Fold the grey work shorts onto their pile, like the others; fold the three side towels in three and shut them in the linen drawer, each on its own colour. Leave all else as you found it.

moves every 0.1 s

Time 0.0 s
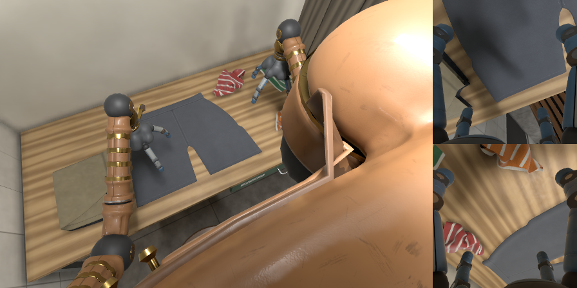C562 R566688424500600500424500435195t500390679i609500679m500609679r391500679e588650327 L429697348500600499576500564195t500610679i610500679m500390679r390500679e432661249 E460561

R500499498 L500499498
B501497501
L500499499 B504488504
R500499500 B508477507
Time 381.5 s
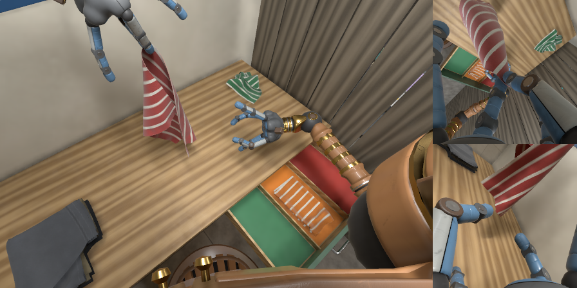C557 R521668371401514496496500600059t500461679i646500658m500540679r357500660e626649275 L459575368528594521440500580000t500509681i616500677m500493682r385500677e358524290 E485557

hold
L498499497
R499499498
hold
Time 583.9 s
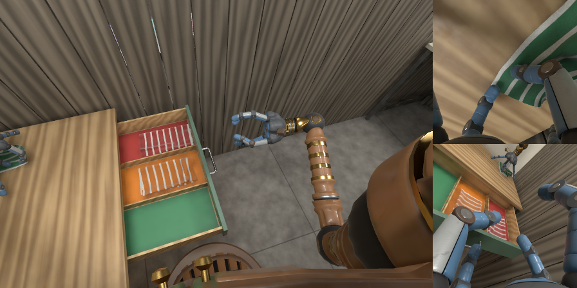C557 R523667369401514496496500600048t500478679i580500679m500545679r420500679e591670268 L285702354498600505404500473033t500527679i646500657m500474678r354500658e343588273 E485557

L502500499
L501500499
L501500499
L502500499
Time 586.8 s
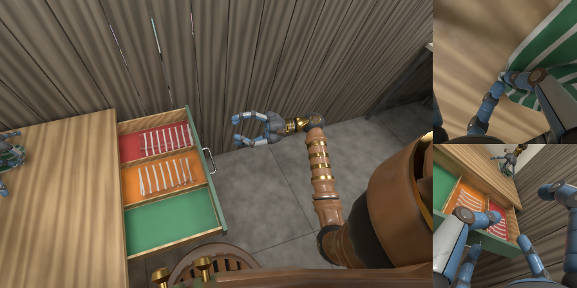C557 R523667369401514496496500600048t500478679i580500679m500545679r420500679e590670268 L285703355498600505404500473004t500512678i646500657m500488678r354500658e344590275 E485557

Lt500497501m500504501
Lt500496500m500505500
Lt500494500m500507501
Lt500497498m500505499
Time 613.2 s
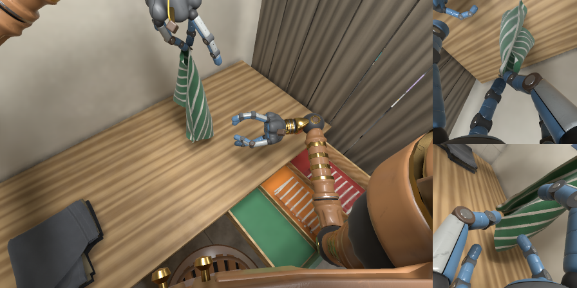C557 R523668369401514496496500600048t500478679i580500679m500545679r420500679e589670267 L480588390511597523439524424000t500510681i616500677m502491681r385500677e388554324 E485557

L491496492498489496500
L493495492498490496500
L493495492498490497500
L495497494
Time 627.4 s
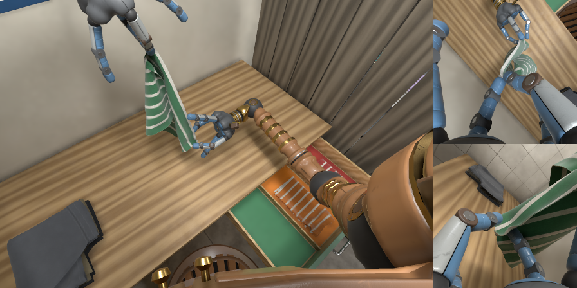C557 R481674362415511448448500585018t500482679i646500658m500520679r354500657e590658306 L460576367523596518563499422000t500510681i616500677m504491681r385500677e363551304 E485557

Rt500504500m500495500
Rt500505500m500495500
Rt500505500m500495500
Rt500505500m500495500
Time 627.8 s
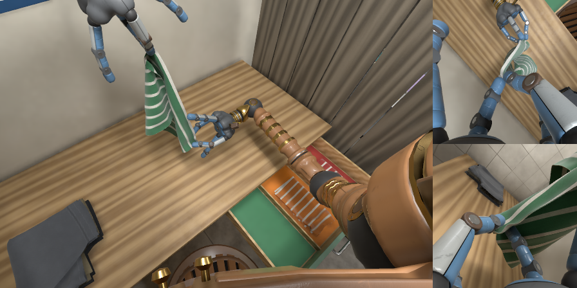C557 R481674362415511448448500585006t500488679i646500658m500514679r354500657e590658306 L460576367523596518563499422000t500510681i616500677m504491681r385500677e363551304 E485557

Rt500505500m500494500
Rt500505500m500494500
Rt500505500m500494500
Rt500506500m500492500
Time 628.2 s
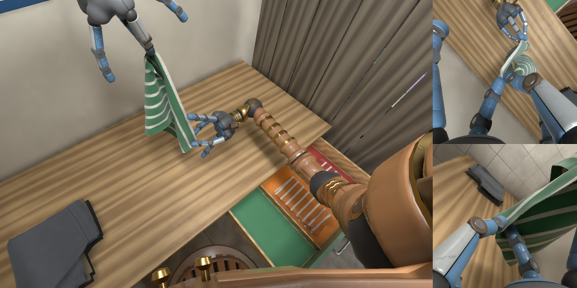C557 R481674362415511448448500585000t500491680i646500658m500511681r354500657e590658306 L460576367523596518563499422000t500510681i616500677m504491681r385500677e363551304 E485557

Rt500507500m500490499
Rt500507496i499500501m500488495r502500501
Rt500511493i495500504m500482492r505500504
Rt500514491i493500506m500479489r508500506
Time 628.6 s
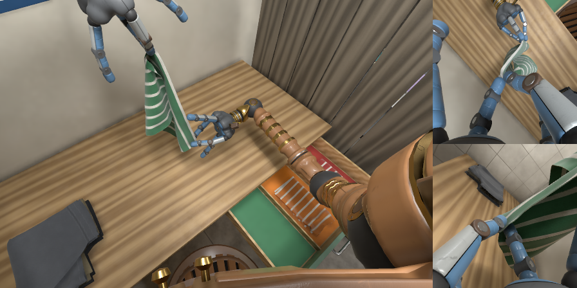C557 R481674362415511448448500585000t500491682i643500660m499509683r357500660e590658306 L460576367523596518563499422000t500510681i616500677m504491681r385500677e362551304 E485557

Ri492500506r508500506
R499499498i492500506r508500506
Ri492500506r508500505
Ri492500505m501482491r508500505
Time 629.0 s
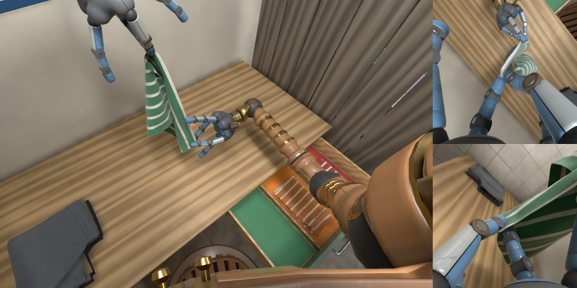C557 R480674362415511448448500585000t500490682i633500667m499507682r368500667e590658306 L460576367523596518563499422000t500510681i616500677m504491681r385500677e363551304 E485557

Ri492500505r508500505
Ri492500505r507500504
Ri492500505r507500504
Ri491500505r507500504
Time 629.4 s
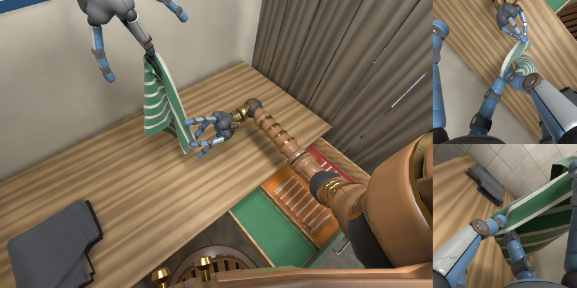C557 R480674362415511448448500585000t500490682i623500674m499507683r376500672e590658306 L460576367523596518563499422000t500510681i616500677m504491681r385500677e362551304 E485557

Rr506500503
Ri496500502r506500503
Ri497500501r505500503
Ri497500501
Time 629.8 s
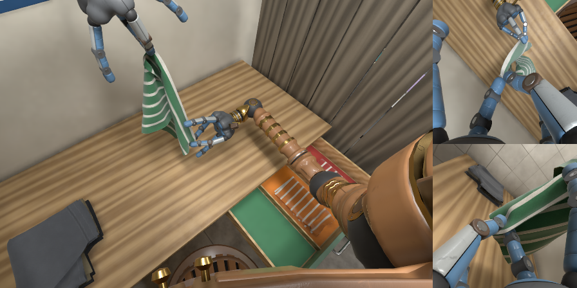C557 R480674362415511448448500585000t500490682i617500677m499507683r383500676e590658306 L460576367523596518563499422000t500510681i616500677m504491681r385500677e362551304 E485557

hold
hold
hold
hold
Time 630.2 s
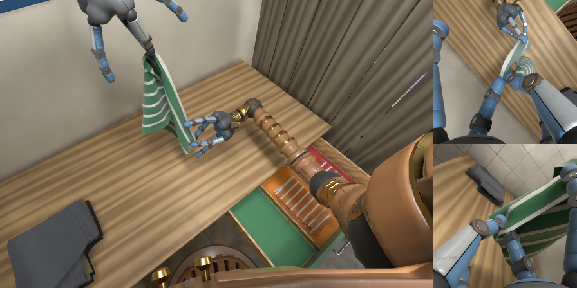C557 R480674362415511448448500585000t500490682i616500677m499507683r384500677e590658306 L460576367523596518563499422000t500510681i616500677m504491681r385500677e362551304 E485557

hold
hold
hold
hold
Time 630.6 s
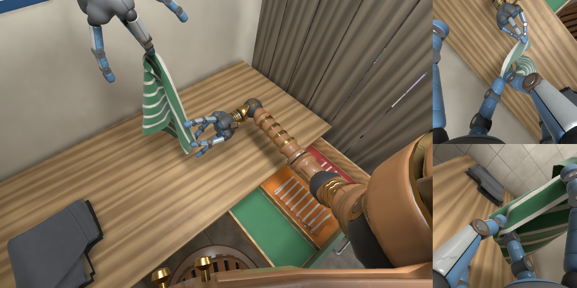C557 R480674362415511448448500585000t500490682i616500677m499508683r384500677e590658306 L460576367523596518563499422000t500510681i616500677m504491681r385500677e362551304 E485557

hold
hold
hold
hold
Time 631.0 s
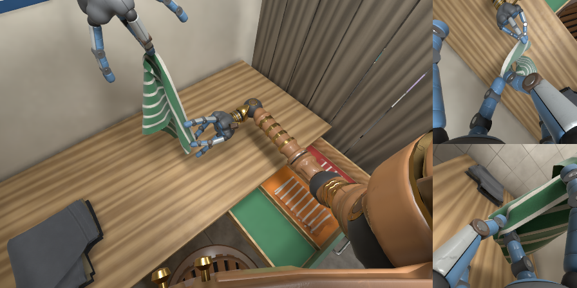C557 R480674362415511448448500585000t500490682i616500677m499508683r384500677e590658306 L460576367523596518563499422000t500510681i616500677m504491681r385500677e362551304 E485557

hold
hold
hold
hold
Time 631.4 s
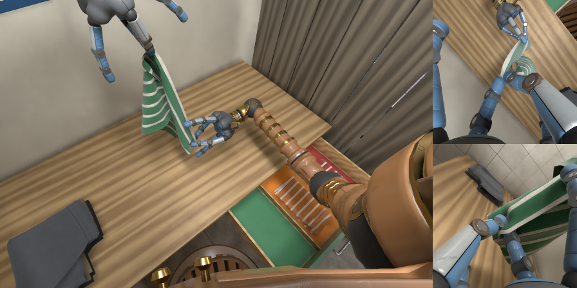C557 R480674362415511448448500585000t500490682i616500677m499508683r384500677e590658306 L460576367523596518563499422000t500510681i616500677m504491681r385500677e363551304 E485557

hold
hold
hold
hold
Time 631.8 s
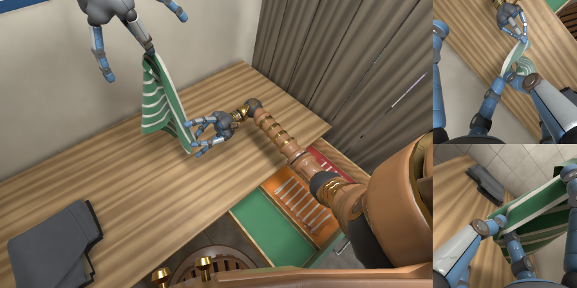C557 R480674362415511448448500585000t500490682i616500677m498508683r384500677e590658306 L460576367523596518563499422000t500510681i616500677m504491681r385500677e362551304 E485557

hold
hold
hold
hold
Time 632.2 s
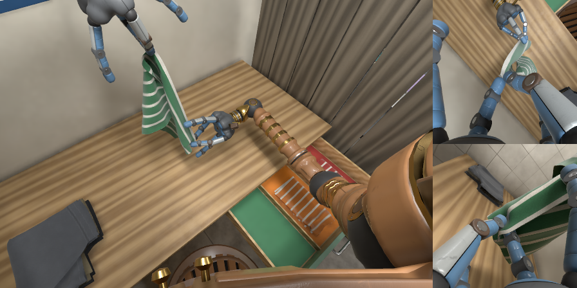C557 R480674362415511448448500585000t500490682i616500677m498508683r384500677e590658306 L460576367523596518563499422000t500510681i616500677m504491681r385500677e363551304 E485557

hold
hold
hold
hold
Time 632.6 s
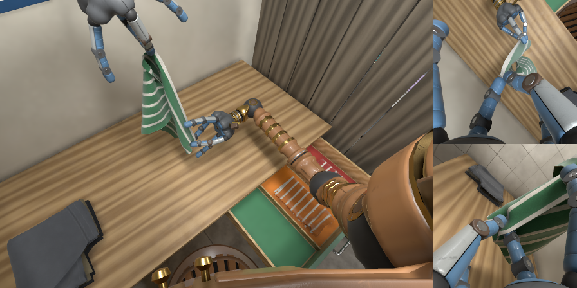C557 R480674362415511448448500585000t500490682i616500677m498508683r384500677e590658306 L460576367523596518563499422000t500510681i616500677m504491681r385500677e363551304 E485557

hold
hold
hold
hold
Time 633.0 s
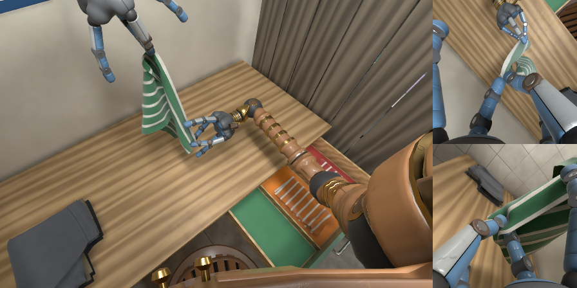C557 R480674362415511448448500585000t500490682i616500677m498508683r384500677e590658306 L460576367523596518563499422000t500510681i616500677m504491681r385500677e363551304 E485557

hold
hold
hold
hold
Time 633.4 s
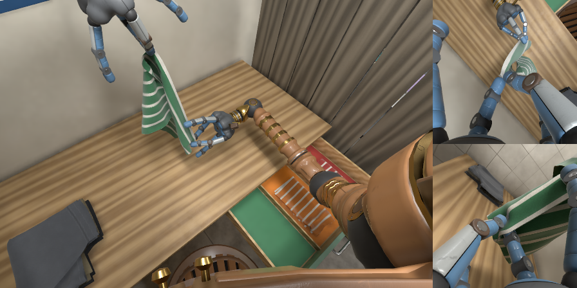C557 R480674362415511448448500585000t500490682i616500677m498508683r384500677e590658306 L460576367523596518563499422000t500510681i616500677m504491681r385500677e362551304 E485557

hold
hold
hold
hold
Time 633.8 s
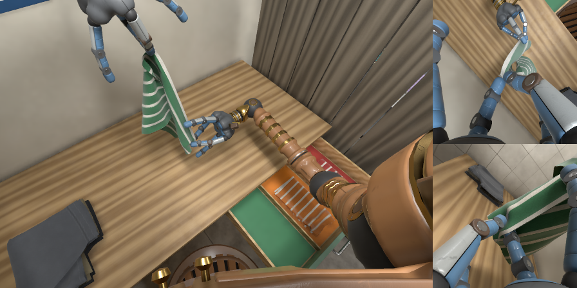C557 R480674362415511448448500585000t500490682i616500677m498508683r384500677e590658306 L460576367523596518563499422000t500510681i616500677m504491681r385500677e363551304 E485557

hold
hold
hold
hold
